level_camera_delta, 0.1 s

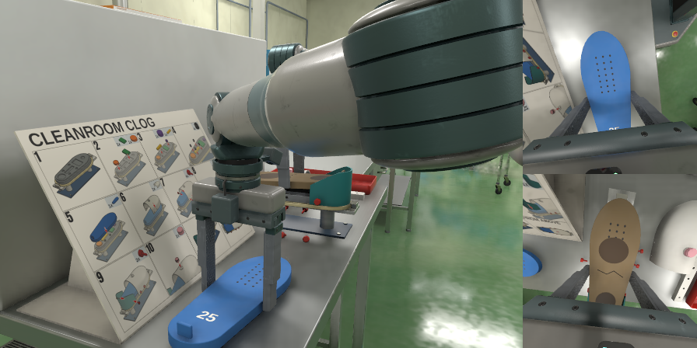R 73 228 925, 7 100 -3, 39 0 92, 93. L -31 317 567, 0 100 0, 89 0 -46, 94. Base. Camera 339, 0 23 97, 100 -1 0

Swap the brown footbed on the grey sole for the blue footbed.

R493480502500500500490 L503469514501499500490 B500500500
